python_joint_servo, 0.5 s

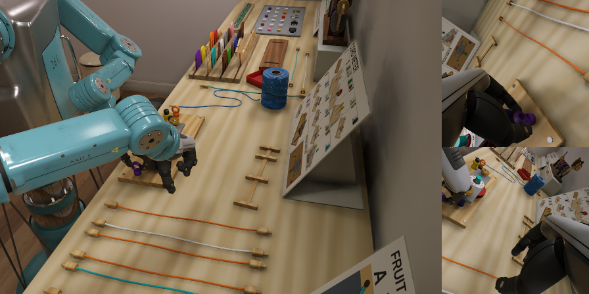R joints -4 81 1 119 96 -53 -30, 389 -340 152, 0 0 -100, 62 79 0, 25, tips 15 19 124, 15 75 125, 7 43 74. L joints 54 -15 -93 93 21 -103 71, 289 -148 52, -8 24 -97, -90 40 18, 10, tips 16 -29 124, 15 -64 125, 6 -45 62. Torso joints 325. Base. Camera 376 -909 643, 14 79 -59, 98 -18 -1
right.servo_j([-0.070, 1.410, 0.021, 2.070, 1.668, -0.926, -0.530])
right.gripper.move(0.025)
right.move_thumb(0.015, 0.019, 0.124)
right.move_index(0.015, 0.075, 0.125)
right.move_middle(0.007, 0.043, 0.074)
left.servo_j([0.951, -0.266, -1.620, 1.615, 0.362, -1.800, 1.242])
left.gripper.move(0.010)
left.move_thumb(0.016, -0.029, 0.124)
left.move_index(0.015, -0.064, 0.125)
left.move_middle(0.006, -0.045, 0.062)
torso.move(0.325)
base.move(0.000, 0.000, 0.000)

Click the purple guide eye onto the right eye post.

right.move_index(0.015, 0.074, 0.125)
left.servo_j([0.946, -0.264, -1.626, 1.609, 0.357, -1.791, 1.243])
left.gripper.move(0.000)
left.move_thumb(0.017, -0.042, 0.120)
left.move_index(0.017, -0.051, 0.121)
